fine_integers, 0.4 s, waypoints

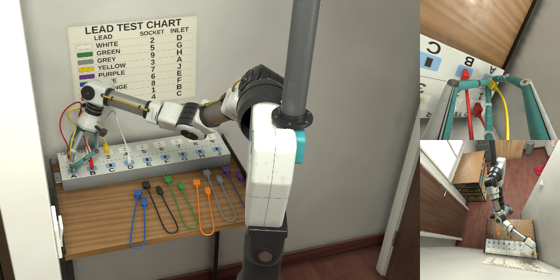R 627 -538 896, 34 26 -90, 89 22 40, 10, tips 0 -5 195, 13 5 199, -15 4 198. Base. Camera 118 1087 2116, 2 -83 -56, -100 -5 3
62740,-53848,89551,17783,23672,6418,995,0,-522,19544,1283,524,19856,-1453,391,19845,0,0,0

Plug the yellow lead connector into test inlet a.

62550,-53909,89262,17758,23733,6435,648,0,352,19234,-1102,-632,18886,947,-582,18894,-4,-14,1
